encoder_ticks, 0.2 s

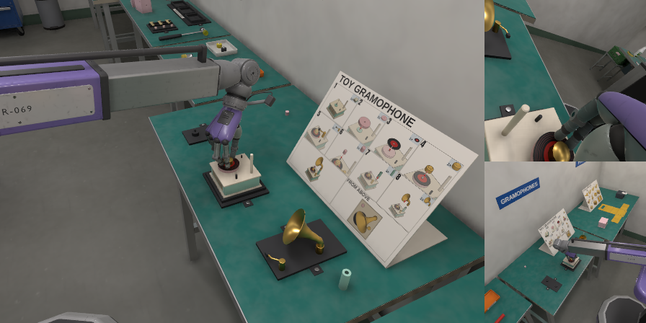R joints -12 80 243 -15 -114 154, 666 70 85, 0 0 -100, -81 -58 0, 26, tips 15 27 122, 24 68 123, 5 67 122, -8 28 65, -16 31 56. Torso joints 712. Base. Camera 375 -658 692, 33 71 -62, 91 -42 -1
1913,2958,243,1873,754,3806,26,15,27,122,24,68,123,5,67,122,-8,28,65,-16,31,56,712,0,0,2048

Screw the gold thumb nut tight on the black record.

1912,2958,243,1870,755,3801,28,15,25,122,24,69,123,5,68,122,-8,29,69,-17,31,60,712,0,0,2048
